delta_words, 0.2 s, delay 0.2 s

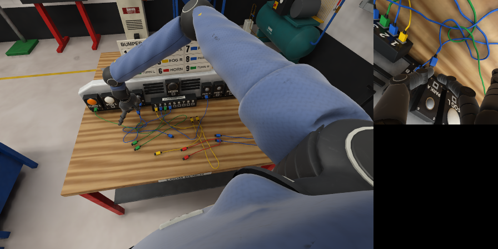R -339 789 720, -6 91 40, -68 26 -68, 64, tips 0 -16 177, 15 126 155, -15 15 178. Base. Head -30 53. Camera 1752, 0 80 60, 100 0 0

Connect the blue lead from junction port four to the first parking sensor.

R right 24 down 7 near 3 tipaway 9 ccw 8 tipleft 4 close 1t500500500m500500500 B500500500
